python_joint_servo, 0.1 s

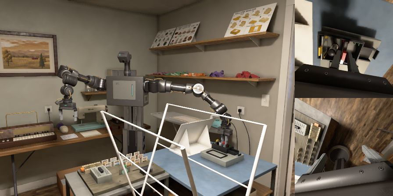R joints 112 27 -118 88 -73 20 150, 580 -255 1142, 0 0 -100, 0 -100 0, 110. L joints 75 91 -142 50 -30 37 30, 118 858 916, 0 0 -100, 64 77 0, 21. Torso joints 870. Base. Camera 1854 716 1502, -95 -28 -14, -28 96 0
right.servo_j([1.963, 0.469, -2.063, 1.545, -1.273, 0.357, 2.613])
right.gripper.move(0.110)
left.servo_j([1.317, 1.594, -2.479, 0.868, -0.515, 0.644, 0.531])
left.gripper.move(0.021)
torso.move(0.870)
base.move(0.000, 0.000, 0.000)

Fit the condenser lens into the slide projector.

left.servo_j([1.318, 1.595, -2.477, 0.869, -0.518, 0.642, 0.529])
